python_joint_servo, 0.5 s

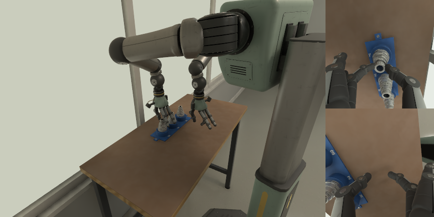R joints 82 10 -119 110 -63 -17 8, 347 -26 85, -2 0 -100, -100 0 2, 38, tips 0 -29 145, 23 101 131, 0 27 147, -23 102 129. L joints 82 28 -110 95 -67 -6 -24, 486 134 110, -5 -2 -100, 100 0 -5, 20, tips 0 20 144, 23 -81 144, 0 -18 146, -23 -84 143. Torso joints 933. Base. Camera -272 716 645, 71 -55 -44, -63 -77 -5
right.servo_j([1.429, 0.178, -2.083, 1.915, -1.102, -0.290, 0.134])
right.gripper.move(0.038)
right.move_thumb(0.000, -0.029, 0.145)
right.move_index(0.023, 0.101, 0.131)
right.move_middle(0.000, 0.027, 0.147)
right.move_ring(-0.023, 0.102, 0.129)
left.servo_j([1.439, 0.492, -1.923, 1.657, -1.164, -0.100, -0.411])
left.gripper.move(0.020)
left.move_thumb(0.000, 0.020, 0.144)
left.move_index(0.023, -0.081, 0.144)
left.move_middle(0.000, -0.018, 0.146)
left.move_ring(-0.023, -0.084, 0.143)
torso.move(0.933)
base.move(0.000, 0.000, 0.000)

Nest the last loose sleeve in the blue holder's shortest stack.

right.move_index(0.023, 0.103, 0.128)
right.move_middle(0.000, 0.027, 0.146)
right.move_ring(-0.023, 0.102, 0.130)
left.servo_j([1.435, 0.491, -1.925, 1.653, -1.160, -0.103, -0.413])
left.gripper.move(0.005)
left.move_thumb(0.000, 0.012, 0.142)
left.move_middle(0.000, -0.005, 0.142)
left.move_ring(-0.023, -0.089, 0.140)
